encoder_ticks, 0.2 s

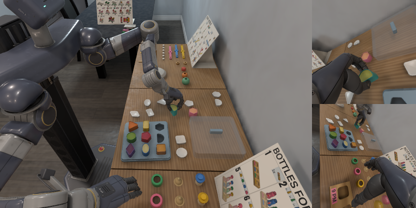R joints 85 80 -63 94 110 -93 -48, 400 -361 213, 0 0 -100, 50 86 0, 96, tips 15 -12 123, 21 106 124, 4 106 125, -13 107 122, -28 104 102. L joints 33 99 -105 106 59 -85 112, 496 162 100, 0 0 -100, -83 -56 0, 27, tips 15 -25 124, 24 -67 125, 7 -67 125, -10 -42 56, -22 -41 51. Torso joints 483. Camera 564 -514 759, -17 71 -68, 97 22 -2
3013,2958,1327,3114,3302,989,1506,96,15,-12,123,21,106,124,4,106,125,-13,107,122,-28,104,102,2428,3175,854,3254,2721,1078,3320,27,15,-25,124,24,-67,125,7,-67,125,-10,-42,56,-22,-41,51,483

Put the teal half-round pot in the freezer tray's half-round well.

3013,2957,1326,3114,3302,989,1506,96,15,-12,123,21,106,124,4,106,125,-13,107,122,-28,104,102,2386,3163,863,3267,2709,1072,3318,12,17,-43,119,23,-57,123,6,-59,122,-11,-42,57,-21,-41,51,484
